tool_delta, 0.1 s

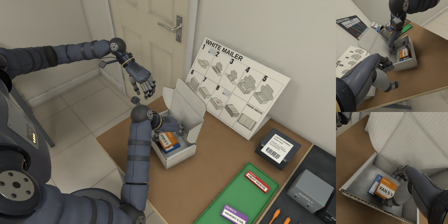R 0 714 514, 0 100 0, 87 0 50, 75, tips 15 1 125, 21 91 125, 4 92 126, -13 92 122, -28 94 107. L -107 635 673, 16 98 -14, -75 21 63, 40, tips 15 -19 125, 21 -74 125, 4 -74 125, -13 -75 122, -27 -77 109. Base. Camera 1569, 1 75 67, 100 -1 0

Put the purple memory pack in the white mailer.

R491488462500500500501t500500500m500500500r500500500l500500500 L500500500500500500499t500500499i500500500m500500500r500500500l500500500 B500500500
